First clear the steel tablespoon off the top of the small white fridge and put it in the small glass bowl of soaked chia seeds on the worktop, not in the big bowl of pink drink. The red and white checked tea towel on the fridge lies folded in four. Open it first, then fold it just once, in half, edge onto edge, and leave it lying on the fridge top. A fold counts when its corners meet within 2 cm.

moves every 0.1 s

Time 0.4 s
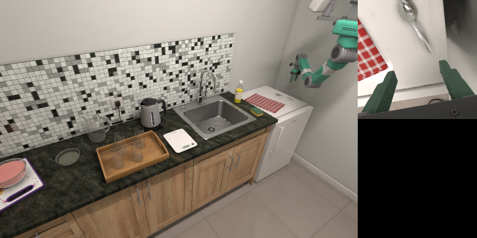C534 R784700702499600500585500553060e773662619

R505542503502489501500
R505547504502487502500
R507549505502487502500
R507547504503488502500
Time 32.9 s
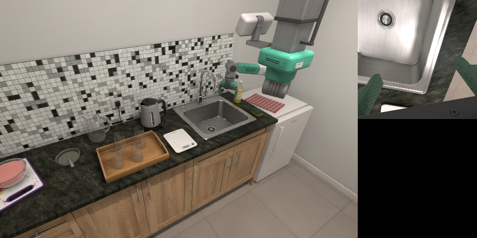C534 R592672572500600500582500443110e676622565

B500438500
B500433500
B500431500
B499428500
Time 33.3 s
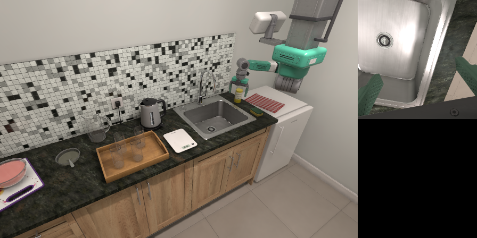C534 R616672586500600500582500443110e699622579

B499426500
B500425500
B500424500
B500422500
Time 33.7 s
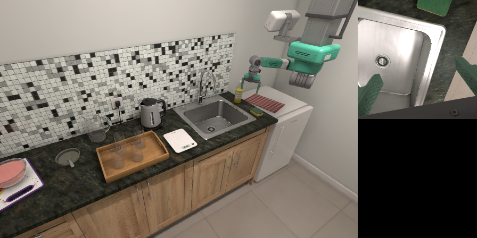C534 R643672601500600500582500443110e726622594

B500421500
B499423500
B499424500
B500424500
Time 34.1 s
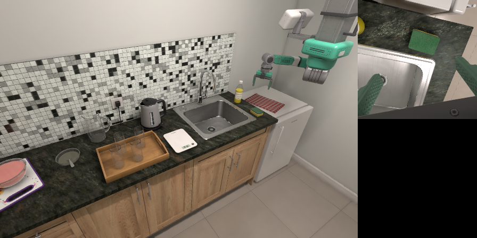C534 R672672617500600500582500443110e754622610

B500427500
B499429500
B499431500
B500434500
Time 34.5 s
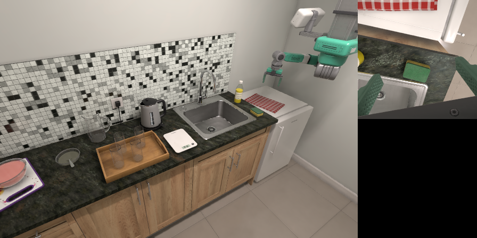C534 R697672631500600500582500443110e780622625

B500438500
B500442500
B500447500
B500451500
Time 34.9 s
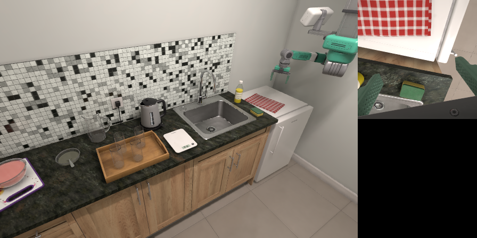C534 R717672643500600500582500443110e801622637

B499456500
B500462500
B500468500
hold
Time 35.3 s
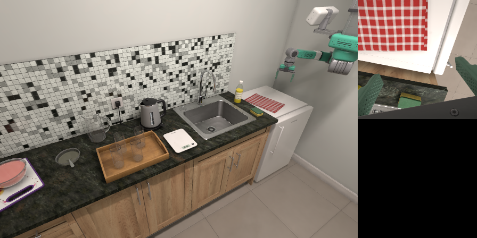C534 R731672651500600500582500443110e816622645

hold
hold
hold
hold
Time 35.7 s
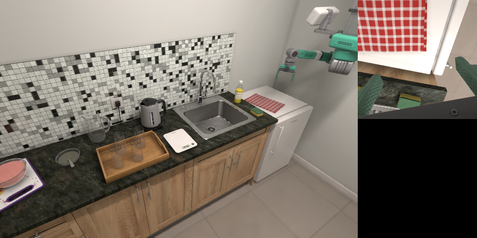C534 R730672650500600500582500443110e816622645

hold
R500501500
R500505500e500505500
R500511500e500511500
